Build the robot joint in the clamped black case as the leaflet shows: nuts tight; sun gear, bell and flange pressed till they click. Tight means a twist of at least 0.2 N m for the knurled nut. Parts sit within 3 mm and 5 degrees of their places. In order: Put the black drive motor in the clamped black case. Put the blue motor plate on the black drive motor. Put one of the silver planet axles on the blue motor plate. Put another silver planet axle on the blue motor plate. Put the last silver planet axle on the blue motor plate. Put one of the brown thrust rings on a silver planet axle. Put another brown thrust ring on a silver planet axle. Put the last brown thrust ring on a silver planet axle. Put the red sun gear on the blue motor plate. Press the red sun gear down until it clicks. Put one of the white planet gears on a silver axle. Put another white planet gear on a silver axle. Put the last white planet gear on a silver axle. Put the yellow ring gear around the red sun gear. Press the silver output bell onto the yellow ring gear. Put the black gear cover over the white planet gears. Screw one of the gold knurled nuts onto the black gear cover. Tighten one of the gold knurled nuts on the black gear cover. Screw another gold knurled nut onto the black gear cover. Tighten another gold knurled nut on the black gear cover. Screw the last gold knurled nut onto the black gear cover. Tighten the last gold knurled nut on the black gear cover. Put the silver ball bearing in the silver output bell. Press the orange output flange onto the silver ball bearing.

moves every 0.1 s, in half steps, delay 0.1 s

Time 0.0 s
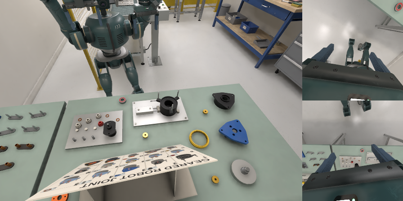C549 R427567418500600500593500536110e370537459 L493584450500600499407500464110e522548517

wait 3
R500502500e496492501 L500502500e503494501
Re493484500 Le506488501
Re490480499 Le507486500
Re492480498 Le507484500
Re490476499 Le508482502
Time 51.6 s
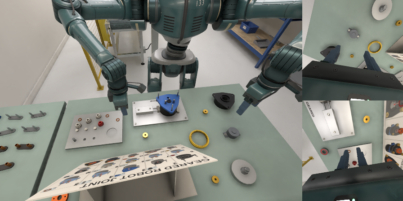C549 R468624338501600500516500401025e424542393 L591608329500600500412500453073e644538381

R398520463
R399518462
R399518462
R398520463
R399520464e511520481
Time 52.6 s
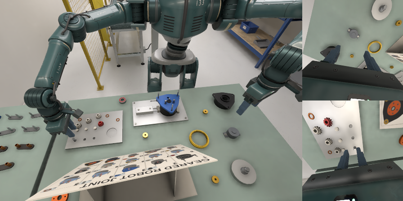C549 R414636318501600500516500401025e427558388 L591608329500600500412500453073e644538381

R496508498
hold
hold
R498518497
R497534495
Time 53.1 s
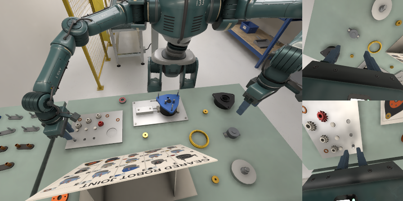C549 R413637318500600500516500401025e427559388 L591608329500600500412500453073e644538381

R499542496
R501540497
R500530500
R500520500
R500510500
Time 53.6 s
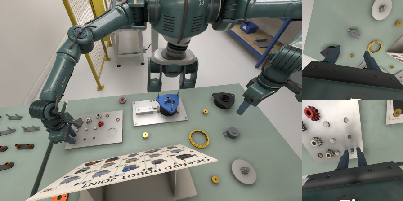C549 R412647317500600500516500401025e431565385 L591608329500600500412500453073e644538381

hold
hold
R500500500500500500476
hold
R500500500
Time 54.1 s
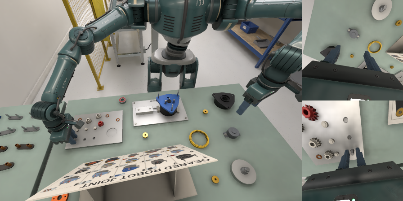C549 R412648317500600500516500401016e431566385 L591608329500600500412500453073e644538381

hold
hold
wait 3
R503484501
R509466503
R534456515
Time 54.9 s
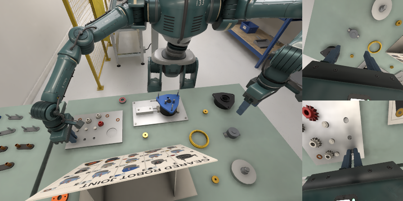C549 R413647317500600500516500401009e431565385 L591608329500600500412500453073e644538381

R561454529
R582458539
R592464544e474452530
R596468546
R596468546
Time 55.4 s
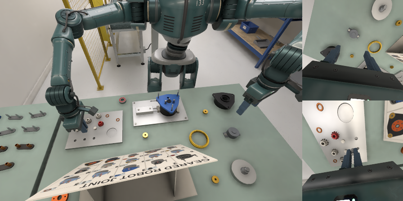C549 R430636325500600499516499401009e421552394 L591608329500600500412500453073e644538381

R596470546
R598470545
R597470543
R597468543e512472492
R598468545e519470485
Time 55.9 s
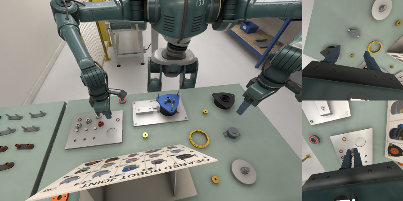C549 R458627338500600499516499401009e420543397 L591608329500600500412500453073e644538381

R598468545
R598470545
R595470545
R597470543
R598472545e549470465
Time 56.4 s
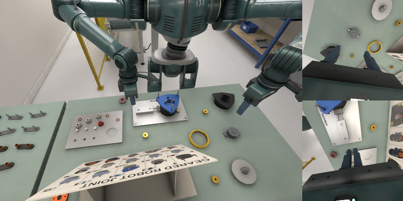C549 R482619349500600499516499401009e426538392 L591608329500600500412500453073e643538381

R601480546
R598488545
R598496545
R595502545
R577516535e570494465
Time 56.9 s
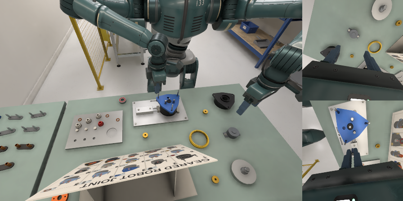C549 R509614361500600500516500401009e442532382 L591608329500600500412500453073e643538381

R554528524e554504473
R528542513
R509552503
R502546499
R500534500
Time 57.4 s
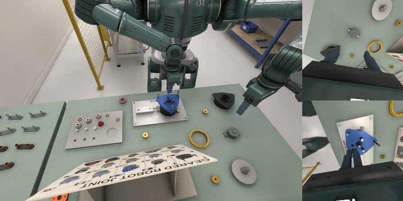C549 R522623367500600500516500401009e454535374 L591608329500600500412500453073e644538381

R500518500
hold
hold
hold
R498504501
R498508501
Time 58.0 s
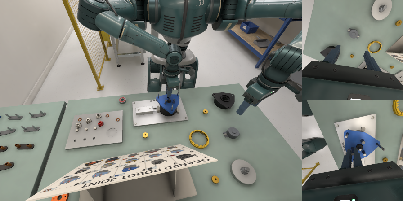C549 R522628367501600500516500401009e455538373 L591608329500600500412500453073e644538381

R498510501
R500510500
R500512500
R500512500
R500512500
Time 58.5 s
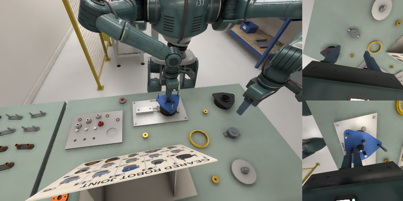C549 R521630367501600500516500401009e455539373 L591608329500600500412500453073e644538381

R500508500
R500504500
hold
hold
R500502500500500500510
R500502500500500500506
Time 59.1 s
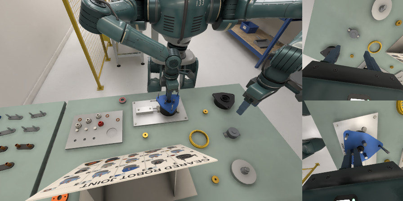C549 R521632367501600500516500401009e456540372 L591608329500600500412500453073e644538381

hold
hold
hold
hold
R500488500
R500470500
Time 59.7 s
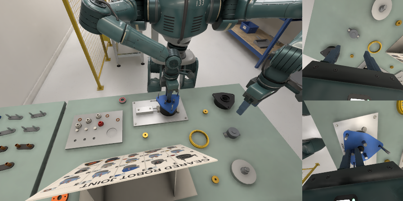C549 R521632368500600500516500401015e456540372 L591608329500600500412500453073e644538381

R497446499
R489430498500498500514e480456521
R459446486501496502500
R427472474501494502500
R406492467500492500500
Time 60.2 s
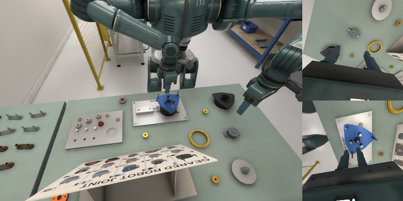C549 R516618365500600500518500402028e450533377 L591608329500600500412500453073e644538381

R401500463500490500500
R402512465500490500500
R403522467500490500500e441516545
R406536467501492502500e452522537
R409544465501492502500
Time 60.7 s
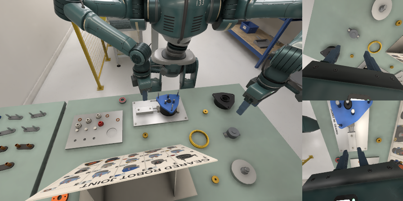C549 R489621356501600500527500404029e430536389 L591608329500600500412500453073e644538381

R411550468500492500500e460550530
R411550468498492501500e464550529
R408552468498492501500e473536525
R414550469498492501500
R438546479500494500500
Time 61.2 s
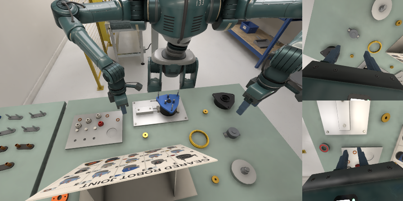C549 R465635347501600500534500406029e420547397 L591608329500600500412500453073e644538381

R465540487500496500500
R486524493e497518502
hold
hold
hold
